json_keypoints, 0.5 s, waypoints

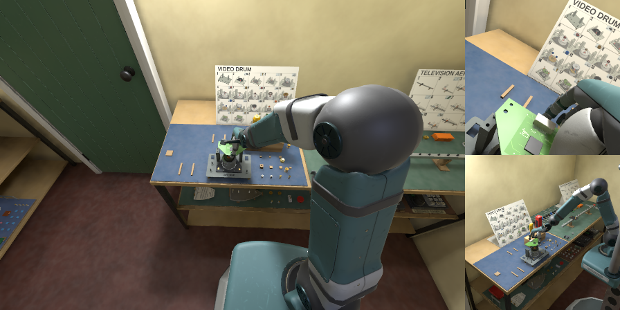R 502 274 125, -3 28 -96, 99 14 1, 46, tips 15 5 125, 15 87 126, 6 45 63. Base. Head 10 53. Camera 13 186 729, 59 11 -80, 18 -98 0
{"arm": {"points": [506.2, 240.1, 239.8, 469.9, 269.0, 124.3, 535.0, 278.6, 125.0], "thumb": [14.8, 5.0, 124.6], "index": [15.0, 86.8, 125.7], "middle": [6.2, 44.9, 62.9]}, "base": [0.0, 0.0, 0.000], "head": [0.177, 0.923]}

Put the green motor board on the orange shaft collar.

{"arm": {"points": [496.3, 233.1, 228.2, 466.0, 263.0, 113.2, 516.3, 270.2, 113.0], "thumb": [15.3, 18.9, 124.5], "index": [15.8, 73.2, 125.5], "middle": [6.2, 45.0, 62.8]}, "head": [0.174, 0.923]}
